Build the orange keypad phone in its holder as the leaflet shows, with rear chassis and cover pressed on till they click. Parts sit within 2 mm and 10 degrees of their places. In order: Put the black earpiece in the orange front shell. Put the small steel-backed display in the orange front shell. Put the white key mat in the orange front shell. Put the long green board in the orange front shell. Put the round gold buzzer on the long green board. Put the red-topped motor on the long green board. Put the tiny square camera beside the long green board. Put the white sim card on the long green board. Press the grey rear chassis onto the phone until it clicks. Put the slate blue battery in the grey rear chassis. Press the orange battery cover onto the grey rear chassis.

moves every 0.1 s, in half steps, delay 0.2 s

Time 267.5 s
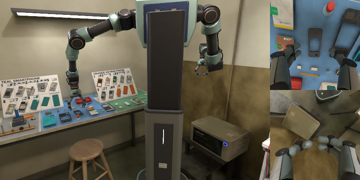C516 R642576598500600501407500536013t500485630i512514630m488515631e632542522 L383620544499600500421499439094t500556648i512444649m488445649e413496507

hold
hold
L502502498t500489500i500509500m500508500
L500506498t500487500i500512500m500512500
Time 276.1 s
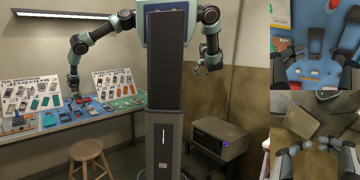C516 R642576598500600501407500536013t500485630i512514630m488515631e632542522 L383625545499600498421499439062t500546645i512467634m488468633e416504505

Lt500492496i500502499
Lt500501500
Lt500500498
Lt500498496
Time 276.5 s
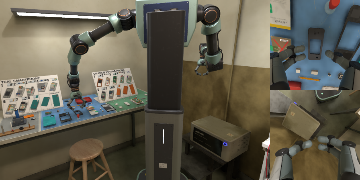C516 R642576598500600501407500536013t500485630i512514630m488515631e632542522 L383625545499600498421499439047t500533633i512469631m488469631e416504505

Lt500497499i500503499m500502499
Lt500500499i500500499m500499500
Lt500500499i500501500m500501500
Lt500499497i500499500m500499500
Lt500499498
Li500499500m500499500
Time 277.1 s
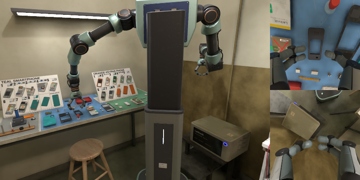C516 R642576598500600501407500536013t500485630i512514630m488515631e632542522 L383625545499600498421499439045t500532630i512470630m488470630e416504505

hold
L502502500
L502504500
L502506500
L502508498
L502510498
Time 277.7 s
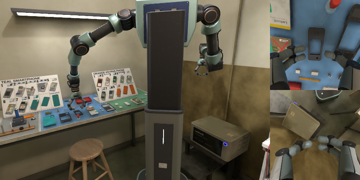C516 R642576598500600501407500536013t500485630i512514630m488515631e632542522 L383626545499600498421499439046t500532629i512470630m488469630e417505505

L502512498
L502512498
L502510498
L501510496
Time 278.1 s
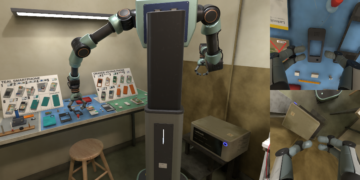C516 R642576598500600501407500536013t500485630i512514630m488515631e632542522 L383628545500600499421499439046t500532629i512470630m488469630e419508505

L503508495
hold
hold
hold
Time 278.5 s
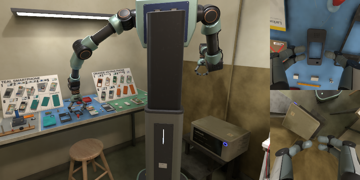C516 R642576598500600501407500536013t500485630i512514630m488515631e632542522 L383630544500600498421499439046t500532629i512470630m488469630e420512505

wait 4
L500502498
L500504498502502500500
L500506498
L499506496
hold
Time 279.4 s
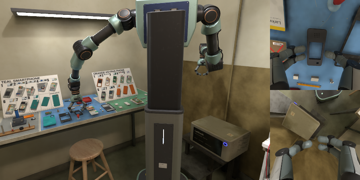C516 R642576598500600501407500536013t500485630i512514630m488515631e632542522 L383631545500600499420499440046t500532629i512470630m488469630e421513506

L500500498
hold
hold
hold
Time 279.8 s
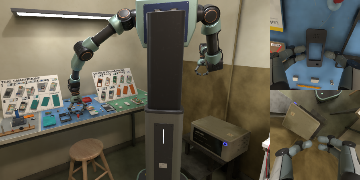C516 R642576598500600501407500536013t500485630i512514630m488515631e632542522 L383632544500600499420499440046t500532629i512470630m488469630e422514506

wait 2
L504500499
L504504499
hold
L502504498
L500504498
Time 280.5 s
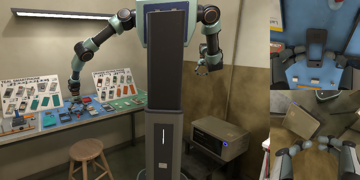C516 R642576598500600501407500536013t500485630i512514630m488515631e632542522 L383633545500600499420499440046t500532629i512469630m488469630e422515506

L500506498
hold
Lm500500501
Li500500501
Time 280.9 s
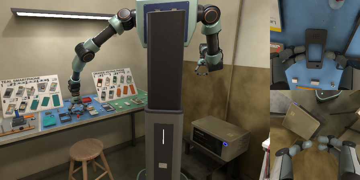C516 R642576598500600501407500536013t500485630i512514630m488515631e632542522 L383634545500600499420499440046t500532629i512469630m488469630e423516507

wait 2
Lt500494501i500504501m500504501
hold
Lt500494500i500505500m500505500
Lt500499499i500501500m500501500
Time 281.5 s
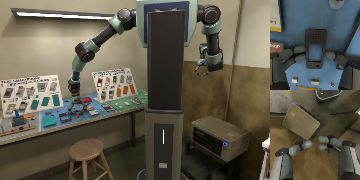C516 R642576598500600501407500536013t500485630i512514630m488515631e632542522 L383634545500600499420499440045t500532629i512470630m488469630e423516507

Lt500496498i500504499m500503499
Lt500493497i500506498m500506498
Lt500492497
Li500507498m500507498
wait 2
L499496496
L500492498
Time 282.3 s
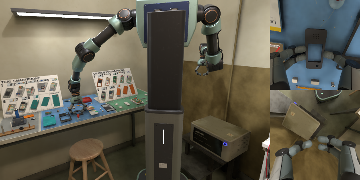C516 R642576598500600501407500536013t500485630i512514630m488515631e632542522 L383634545500600499420499440040t500528629i512471630m488471630e423516507

L500490498
L502488500
hold
L502494498t500495498i500504499m500504499
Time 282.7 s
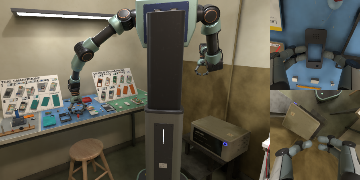C516 R642576598500600501407500536013t500485630i512514630m488515631e632542522 L383633545500600499420499440038t500528629i512472630m488472630e422515506

Lt500498500i500502500m500502500
hold
hold
Lt500497499i500503499
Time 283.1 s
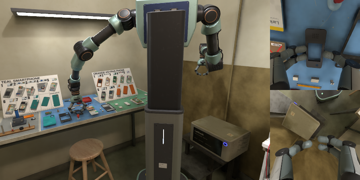C516 R642576598500600501407500536013t500485630i512514630m488515631e632542522 L383632545500600499420499440038t500527629i512472630m488472630e422514506

hold
L502496498
L500494498
hold
L502496500
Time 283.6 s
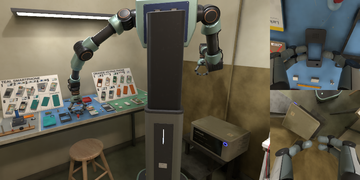C516 R642576598500600501407500536013t500485630i512514630m488515631e632542522 L383632545500600499420499440038t500528629i512472630m488472630e421514506

hold
L502494498
Lt500495498i500504499m500504499
hold
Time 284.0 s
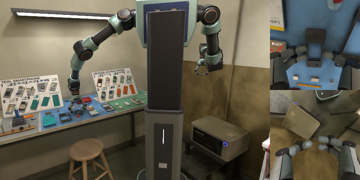C516 R642576598500600501407500536013t500485630i512514630m488515631e632542522 L383632545500600499420499440038t500528629i512472630m488472630e421513506

Lt500494498i500505499
Lm500505499
Lt500493497i500506498m500506498
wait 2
L502502498t500492497i500507498m500507498
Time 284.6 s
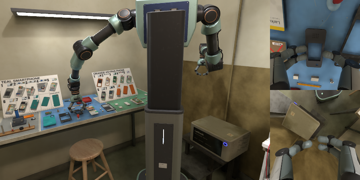C516 R642576598500600501407500536013t500485630i512514630m488515631e632542522 L383631545500600499420499440038t500527629i512472631m488472631e421513506

L502504498
L502506498
L500504498
hold
hold
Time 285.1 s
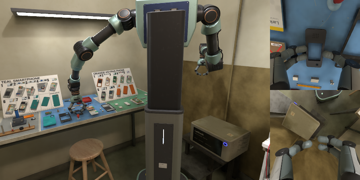C516 R642576598500600501407500536013t500485630i512514630m488515631e632542522 L383632544500600499420499440038t500527630i512473631m488473631e422514506

hold
Lt500494497i500505498m500505498
Lt500498499i500502499m500502499
Lt500501500i500499500m500499500
L502500498t500502500i500498500m500498500
Lt500504500i500496500m500496500
L502500498
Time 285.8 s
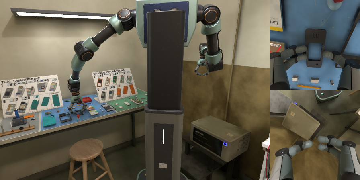C516 R642576598500600501407500536013t500485630i512514630m488515631e632542522 L383633545500600499420499440038t500528630i512472630m488472630e422514506

Lt500503500m500498500
hold
hold
hold
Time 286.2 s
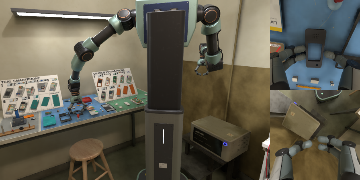C516 R642576598500600501407500536013t500485630i512514630m488515631e632542522 L383633544500600499420499440046t500532629i512469630m488469630e422515506

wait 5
L502500498
hold
hold
L500498500
hold
hold
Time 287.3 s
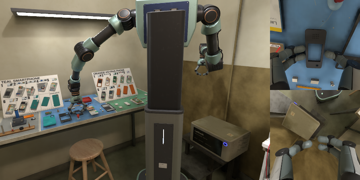C516 R642576598500600501407500536013t500485630i512514630m488515631e632542522 L383633544500600499420499440046t500532629i512469630m488469630e422515506

L502498498t500494500i500504500m500504500
Li500505500m500505500
hold
Lt500500499i500501500m500501500
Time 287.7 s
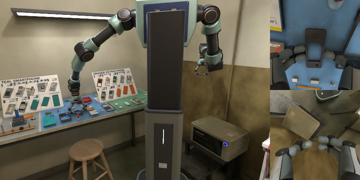C516 R642576598500600501407500536013t500485630i512514630m488515631e632542522 L383633545500600499420499440042t500530630i512470630m488470630e422515506

Lt500498498m500501499
hold
Lt500497499i500502499m500502499
Lt500498500
Lm500502500
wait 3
L502496498
L501494496
L501490496
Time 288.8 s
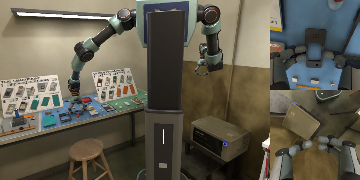C516 R642576598500600501407500536013t500485630i512514630m488515631e632542522 L383633545500600499420499440040t500528629i512471630m488472630e422515506

L500490498t500498500
L500492500
hold
L502496498t500498499
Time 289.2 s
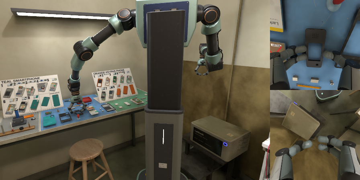C516 R642576598500600501407500536013t500485630i512514630m488515631e632542522 L383632544500600499420499440039t500528629i512472630m488472630e421513506

Lm500502500
hold
Li500502500
hold
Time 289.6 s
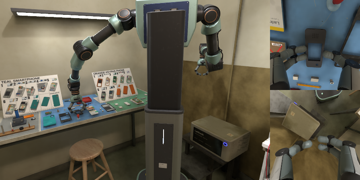C516 R642576598500600501407500536013t500485630i512514630m488515631e632542522 L383632544500600499420499440039t500528629i512472630m488472630e421513506

hold
hold
hold
hold
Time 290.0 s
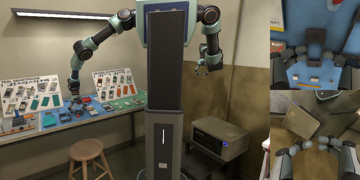C516 R642576598500600501407500536013t500485630i512514630m488515631e632542522 L383632544500600499420499440039t500528629i512472630m488472631e421513506

L502496500
hold
L502494498
hold
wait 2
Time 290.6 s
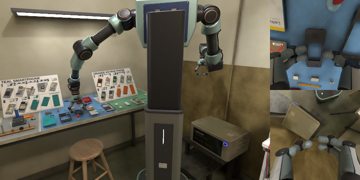C516 R642576598500600501407500536013t500485630i512514630m488515631e632542522 L383631544500600499420499440039t500528629i512472630m488472631e421512505

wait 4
L521488507502502500500
L545480517502504500500
L571482528
L588488535500504500500
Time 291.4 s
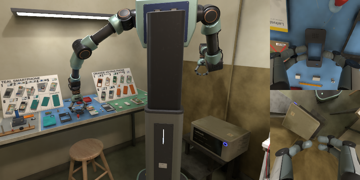C516 R642576598500600501407500536013t500485630i512514630m488515631e632542522 L385630545500600500420499440039t500528629i512472630m488472631e420511505

L595494540
L595498542
L596496544502502498500
L602494547502504498500
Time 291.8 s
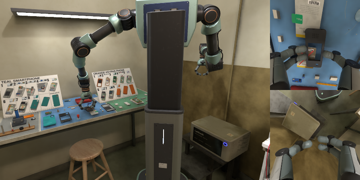C516 R642576598500600501407500536013t500485630i512514630m488515631e632542522 L401628552499600500418499442039t500528629i512472630m488472631e419508503

L598496546
L594502546500502500500
L597498550502504498500
L601494549
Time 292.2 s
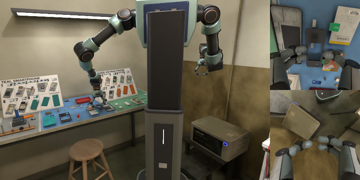C516 R642576598500600501407500536013t500485630i512514630m488515631e632542522 L420628562500600500417500444039t500528629i512472630m488472631e423515502

L598492546
L602496545500502500500
L604496543500504500500
L605496540m500503499
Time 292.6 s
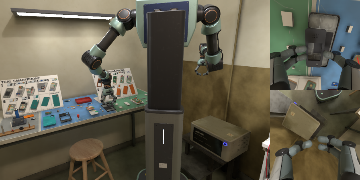C516 R642576598500600501407500536013t500485630i512514630m488515631e632542522 L443627574501600501416501445039t500528629i512472630m488472631e434528503

L599496539502504500500
L598498544
L596498544
L598498546500502500500
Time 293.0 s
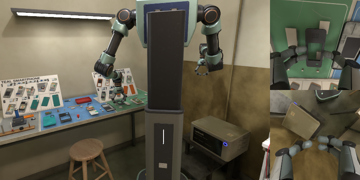C516 R642576598500600501407500536013t500485630i512514630m488515631e632542522 L464627583501600501415502448039t500528629i512472630m488472631e451540506

L600498545500504500500
L596498544
L587498541
L572500535
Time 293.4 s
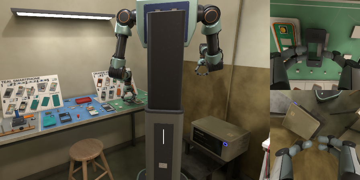C516 R642576598500600501407500536013t500485630i512514630m488515631e632542522 L484627593501600501414502449039t500528629i512472630m488472631e471548513

L555500528502502498500
L540500520
L520500509
hold
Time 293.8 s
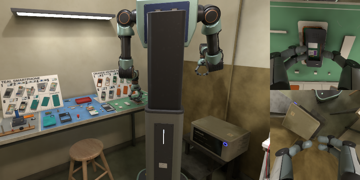C516 R643576598500600501407500536013t500485630i512514630m488515631e632542522 L497627600501600502413502450039t500528629i512472630m488472631e485550520

hold
hold
hold
hold
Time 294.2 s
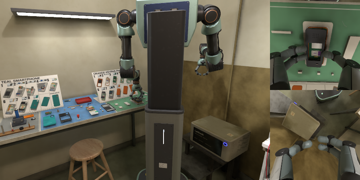C516 R643576598500600501407500536013t500485630i512514630m488515631e632542522 L499627601502600502413503450039t500528629i512472630m488472631e487550522

hold
hold
L498500498
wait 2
L498498498
hold
